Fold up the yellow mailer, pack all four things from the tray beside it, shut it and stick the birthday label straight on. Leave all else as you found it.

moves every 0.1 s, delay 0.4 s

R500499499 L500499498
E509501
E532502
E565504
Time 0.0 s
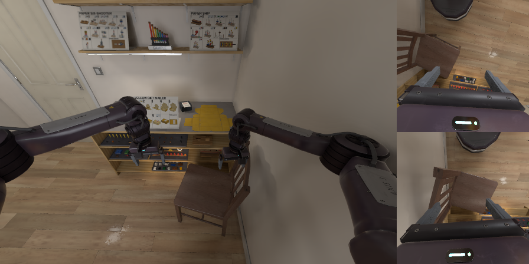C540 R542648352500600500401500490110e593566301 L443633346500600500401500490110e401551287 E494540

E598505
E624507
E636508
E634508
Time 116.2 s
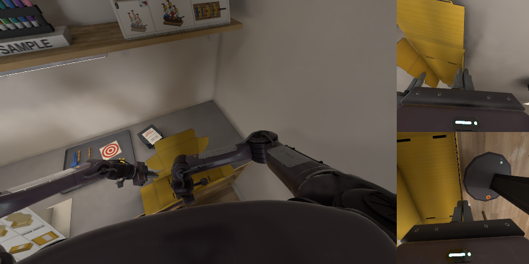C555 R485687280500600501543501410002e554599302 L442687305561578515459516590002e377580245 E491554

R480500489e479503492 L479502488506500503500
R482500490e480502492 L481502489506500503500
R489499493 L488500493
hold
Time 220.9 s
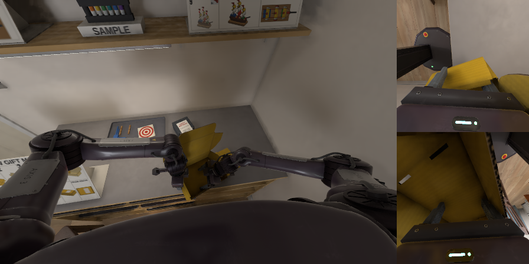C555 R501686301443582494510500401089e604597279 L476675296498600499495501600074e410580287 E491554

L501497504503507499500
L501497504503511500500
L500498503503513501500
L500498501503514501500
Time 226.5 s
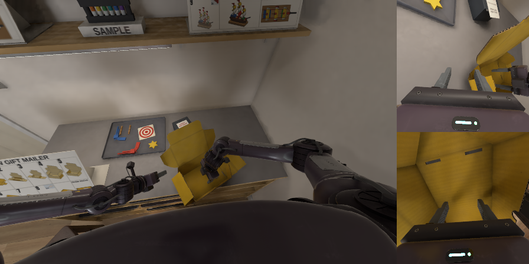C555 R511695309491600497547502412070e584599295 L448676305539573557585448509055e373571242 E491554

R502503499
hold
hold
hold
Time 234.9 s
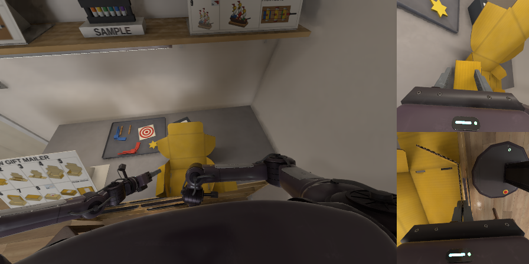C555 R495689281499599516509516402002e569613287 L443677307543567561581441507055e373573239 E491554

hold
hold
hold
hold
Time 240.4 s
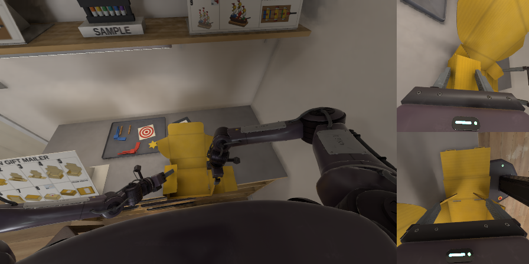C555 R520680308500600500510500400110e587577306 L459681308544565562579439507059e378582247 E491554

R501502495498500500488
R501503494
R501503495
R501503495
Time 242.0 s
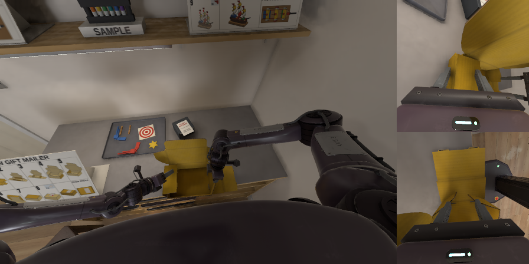C555 R521682305501600495510495401057e587579306 L459681308544566561579440507059e378582247 E491554

hold
R500504499501500501497
R500504500502500501500
R499504500503500501500
R499504500503500501489
R500505500503500501500
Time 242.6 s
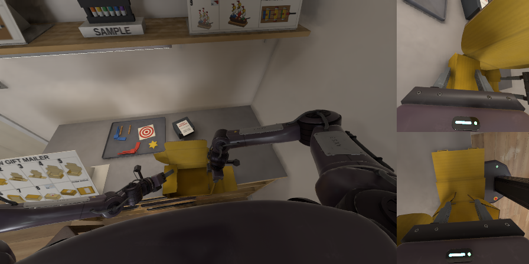C555 R521682305501600494510494401057e586579307 L459681308544566561579440507059e378582248 E491554

R501503500505500500500
R500503500505500500500
R500503500504500501500
R500503500503500501500
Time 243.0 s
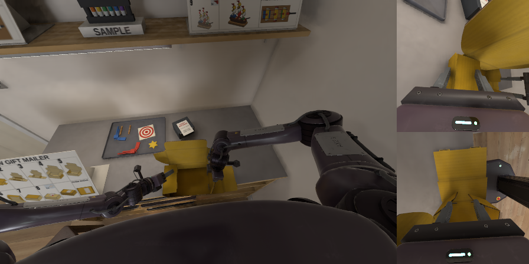C555 R521683305500600499510499400046e587580306 L459681308544566561579440507059e378582247 E491554

hold
hold
L503500500500500504496
L505501500499500508500
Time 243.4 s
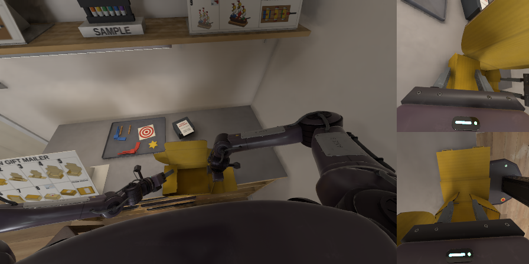C555 R521683306500600505510505401045e587580305 L459681308544566561579440507059e378582247 E491554

L507500500499500509500e505501512
L507500500499500509490
L506501500499500508504
L505501500500500508500
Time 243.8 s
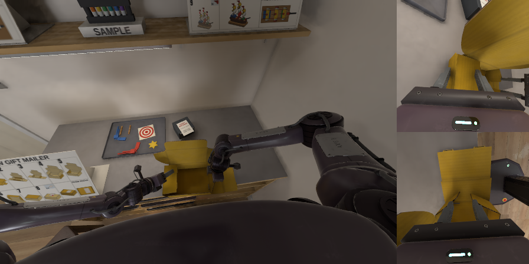C555 R521683306500600507510507401045e588580305 L460681308542568561582443507059e378582249 E491554

L505501500500500508500
L506501499499500508497
L504502499499500508500
L501503499500500507500
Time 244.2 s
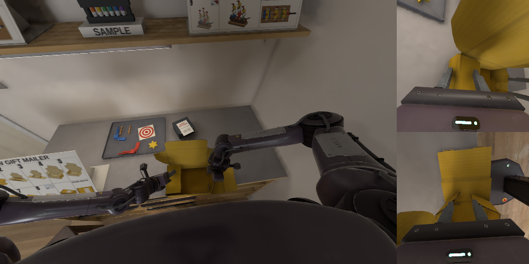C555 R521683306500600507510507401045e588580305 L462682308532573560589454508049e380583253 E491554

L500504499500500507500
L500505499499500508504
L501505499499500507504
L501505499499500506504
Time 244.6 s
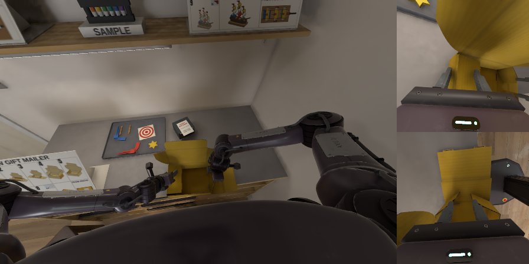C555 R521683306500600507510507401045e588580305 L463683308523577559594466509053e383585256 E491554

L502505499499501506490
L502506499499501506494
L504506499499500505500
L504506499499500504500
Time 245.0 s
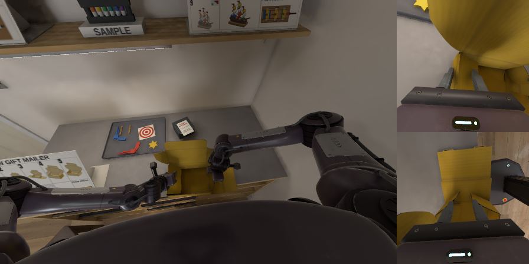C555 R521683306500600507510507401045e588580305 L463684308514580559597476509043e385587258 E491554

L503505499499501504500
L502505499499501504494
L500505499500500504494
L498505499500500504500
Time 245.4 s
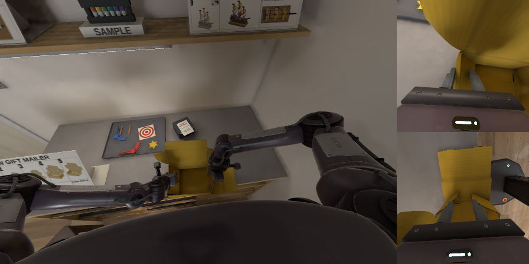C555 R521683306500600507510507401045e588580305 L462686308504582558599488510035e389589261 E491554

L498505498499500504500
L499504498499500504494
L498503498499500504500
L497502499500500503500
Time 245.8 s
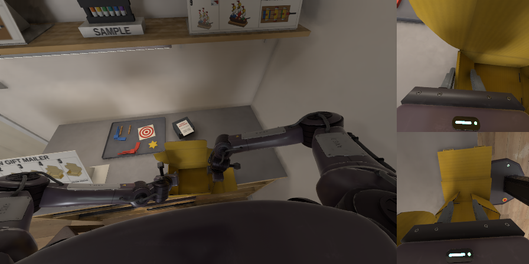C555 R521683306500600507510507401045e588580305 L462688308499582557599494509035e390591263 E491554

L496503499500500503500
L496502499500500504500
L496501499500500503504
L497501499500500503500
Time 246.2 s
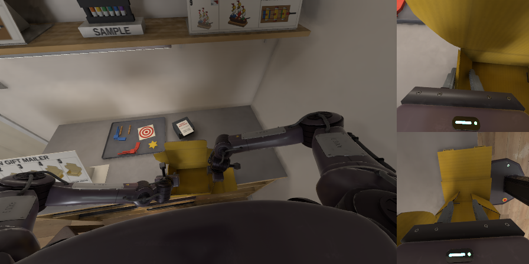C555 R521683306500600507510507401045e587580305 L461689308494582556600501509031e392592263 E491554

L496501498
L497500498499500502504
hold
L499500499
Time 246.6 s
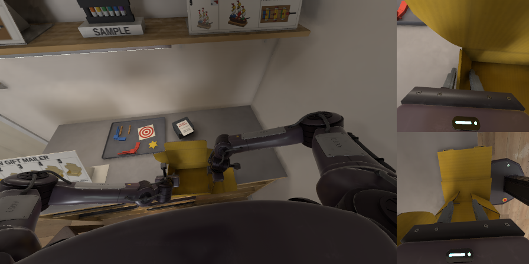C555 R521683306500600507510507401045e587580305 L459690308490582556599506509031e392593264 E491554

hold
L499500499501500501504
hold
L500500499500499501504
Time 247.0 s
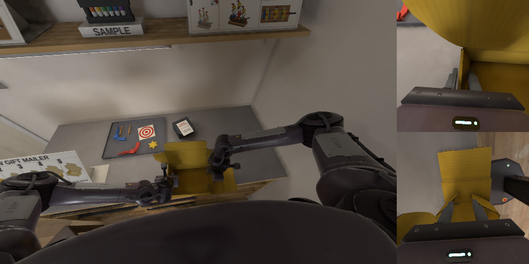C555 R521683306500600507510507401046e587580305 L459691308488582555599508509021e392593263 E491554

hold
L500500500500499501504
hold
L500500500500499502504
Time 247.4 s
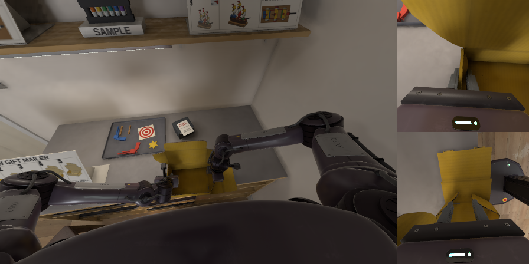C555 R521683306500600507510507401046e588580305 L458691307489582556599508508016e392593264 E491554

hold
L501500500501499502504
hold
hold
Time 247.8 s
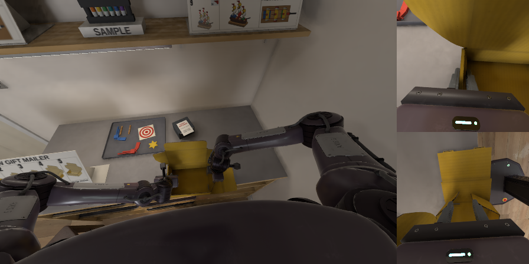C555 R521684306500600507510507401046e588580305 L458690308490583555599507508014e392593263 E491554

hold
hold
hold
hold
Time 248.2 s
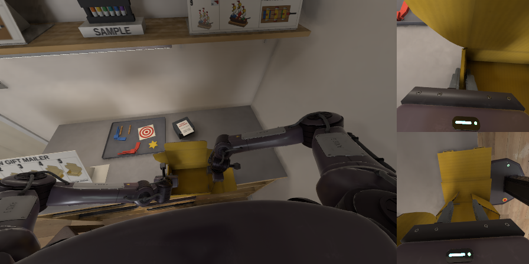C555 R521684306500600507510507401045e588580305 L458690307490583556599507508012e392592263 E491554

hold
hold
hold
hold
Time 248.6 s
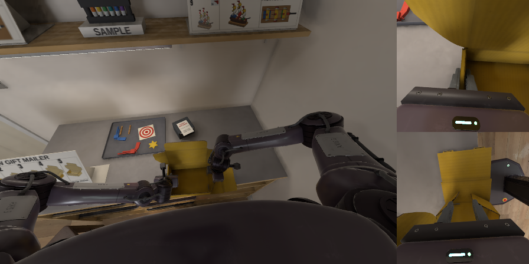C555 R521684306500600507510507401045e588580305 L458690307490582556599507508012e392592263 E491554

hold
hold
hold
hold
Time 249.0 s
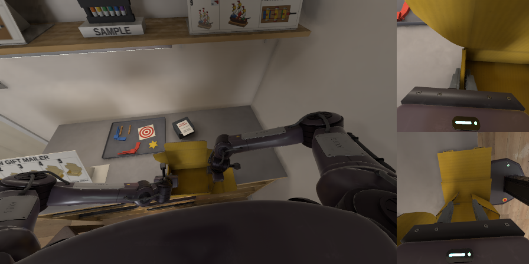C555 R521684306500600507510507401045e588580305 L458690307489582556599507508011e392592263 E491554

hold
hold
L502504500
L502508500
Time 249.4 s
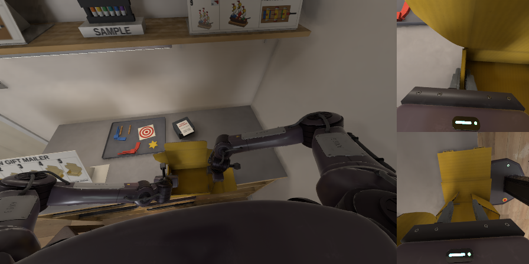C555 R521684306500600507510507401045e588580305 L458690307489582556599507509011e392592263 E491554

L503510500
L503512501
L503511500
hold
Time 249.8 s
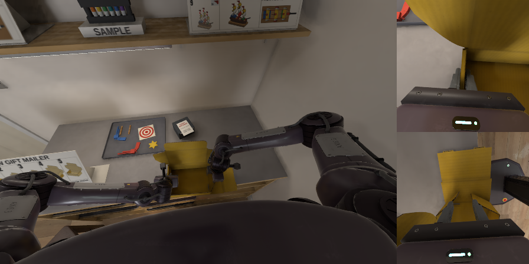C555 R521684306500600507510507401046e588580305 L458691308489582556599507509011e392593264 E491554

hold
hold
hold
L503510501
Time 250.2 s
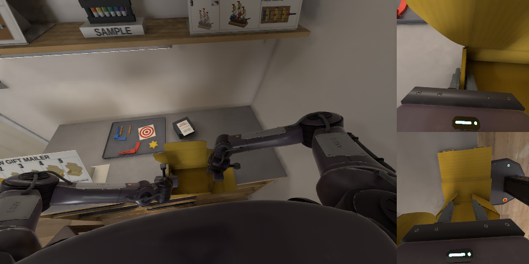C555 R521684306500600507510507401045e588580306 L458693308490583556599506509012e393593264 E491554

L503513501
L503515501
L503516501
L503515501
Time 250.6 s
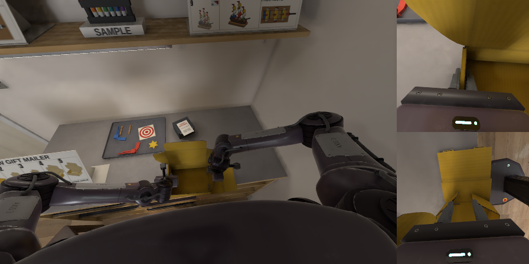C555 R521684306500600507510507401045e588580306 L458693308490583555599506509012e393594264 E491554

hold
hold
L502517502
L502520502
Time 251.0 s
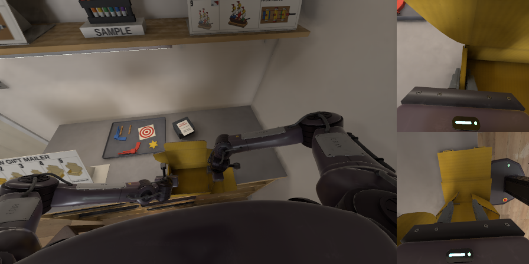C555 R521684307500600507510507401045e588580306 L458694309490584553599506509012e393595263 E491554

L502522502
L503524502
hold
R500501502500500500500 L500501501500500500500
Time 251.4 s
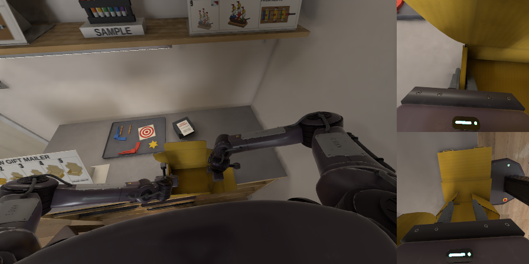C555 R521684307500600507510507401045e588580307 L458695309490585552599506509012e393595263 E491554

L500501501
R501501501 L502501504503500502506
hold
hold
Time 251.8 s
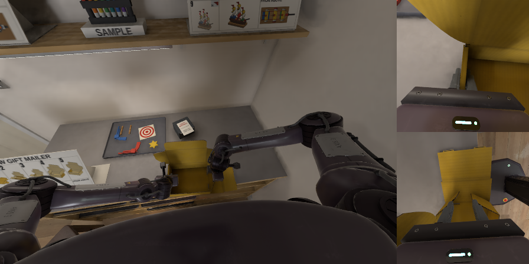C555 R521684308500600508510508401045e588580307 L458695310492585552599504510011e392596263 E491554

L501500500504499501515
L501499500504499501514
L501499500505499501500
L502499501505499501500
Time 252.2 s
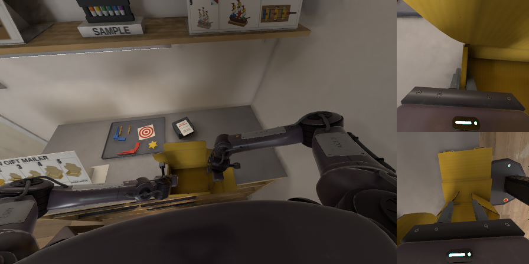C555 R521683306500600508510508401046e588580305 L458695307493586550600503509010e391594260 E491554

L502500499505500500500
L502500498505500500500
L501500498504499500500
L501500498504499500500
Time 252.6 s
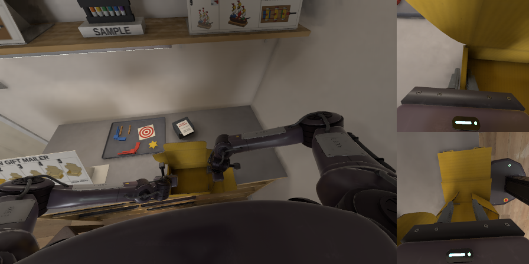C555 R521683306500600508510508401046e588580305 L458694308493584553599502510025e392594261 E491554

L501500498504500500500
hold
L501502499
hold
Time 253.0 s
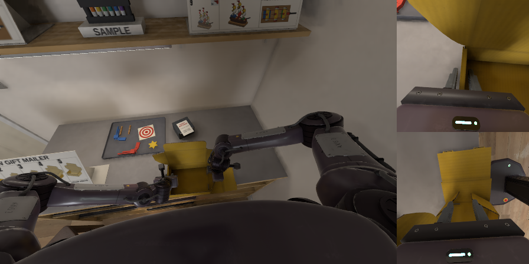C555 R521683306500600508510508401046e587580305 L458693308493582556599501510024e392593263 E491554

L501502499501500500493
hold
hold
hold
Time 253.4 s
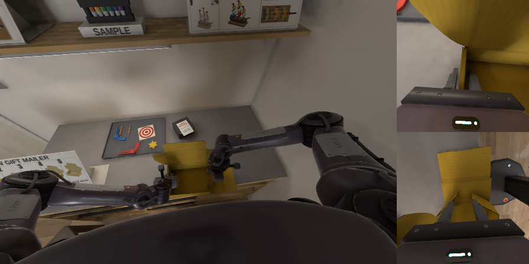C555 R521683306500600508510508401046e588580305 L458693308493581558599501510024e392592264 E491554

hold
L500501499502500500493
hold
L501502499502501500496
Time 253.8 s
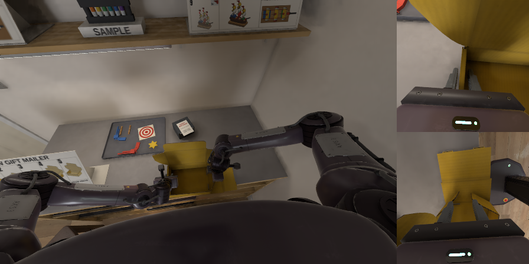C555 R521683306500600508510508401046e588580305 L458693308493582557599501511017e392592264 E491554

hold
hold
hold
L502502499502500501497
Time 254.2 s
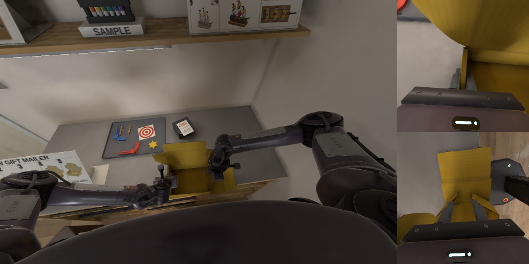C555 R521683306500600508510508401046e588580305 L458693307493581558599501511010e392592264 E491554

L502502499502500501497
L502502499501500500497
L502502499502500500497
L502502499502500501497
L501502499501500501497
hold
L502502499502500500497
L502502499502500500497
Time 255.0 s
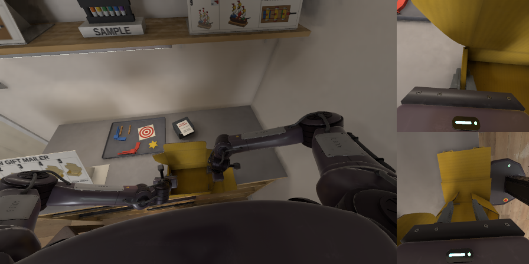C555 R521683306500600508510508401046e588580305 L458693308493581558599501510009e392592264 E491554

L502502499501500501497
L502502499502500501497
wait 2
R500492497496500500505
R501485495493501500500 L502502499502500500497
R506490497 L501502499501500500497
R512498498 L501502499502500501497
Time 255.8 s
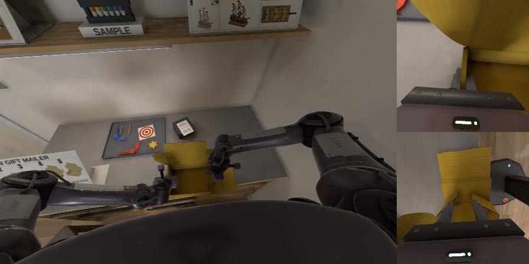C555 R521683306500600508510508401046e588580305 L458693308493581558599501510009e392592264 E491554

R514501499
R514503499
R509509499 L501502500501499500497
R503514499 L501502500501499500497
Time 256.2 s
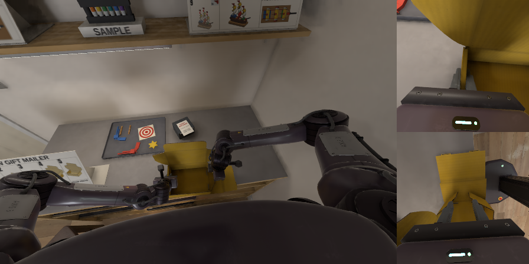C555 R523680305500600501509501400050e589578305 L458693307494581558600500510009e392592264 E491554

R501517499 L501502500502500501500
R499517499
R490510498
R481503497 L501502500502500501497
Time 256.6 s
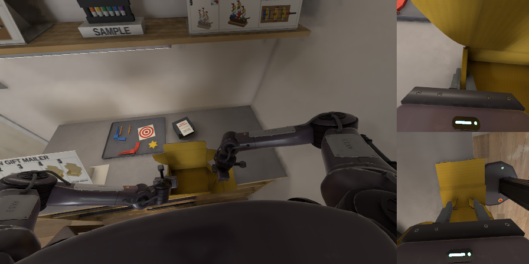C555 R527684305500600501509501400051e593579303 L458693308493582558599501510009e392592264 E491554

R476500497e477505510 L501502500502500500497
R475499497
R476499499
R478499498 L501502500502500501497
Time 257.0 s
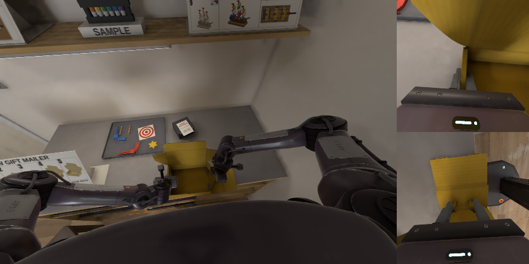C555 R523688305500600501509501400051e588583304 L458693308493581558599501510009e392592264 E491554

R487499499 L501502500502500501497
hold
R500500499500500500500
hold
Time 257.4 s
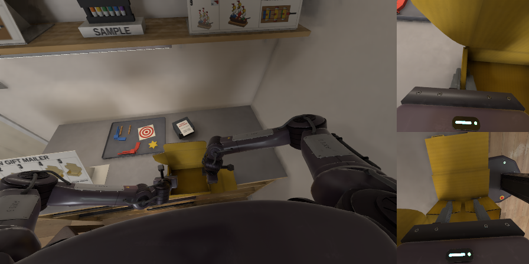C555 R513688304500600501509501400051e579585307 L458693307493581558599501510009e392592264 E491554

R499500499500500500511
R495500499
R491500499
R489499498 L501502500502500500497
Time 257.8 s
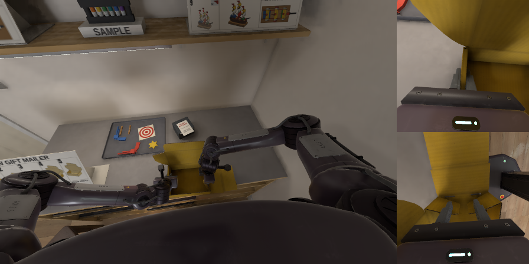C555 R512688304501600501509501400051e578585307 L458693308493581558599501510009e392592264 E491554

R489499498500500500532 L501502500502500500497
R492500498 L501502500502500501497
R495500499 L501502500502500501497
R495499499
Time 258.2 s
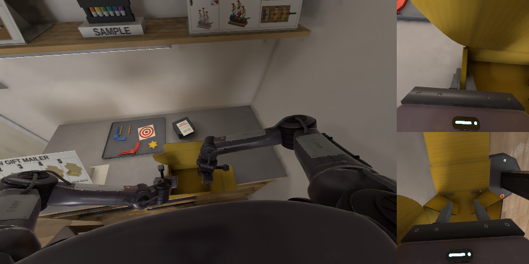C555 R508688303501600501509501400059e574586308 L458693307494581558599501510009e392592264 E491554

R494499499500500501517
R496499499
R498500499
R497500499
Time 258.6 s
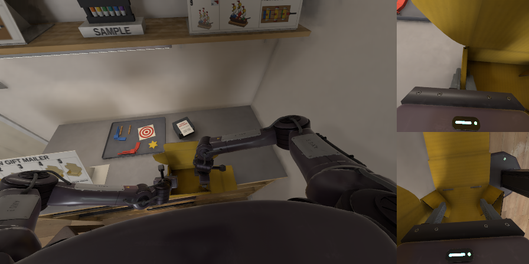C555 R506689303501600501509501400083e572587308 L458693308493581558599501510009e392592264 E491554

R497499499
hold
L501502500502500500497
L501502500502500500497
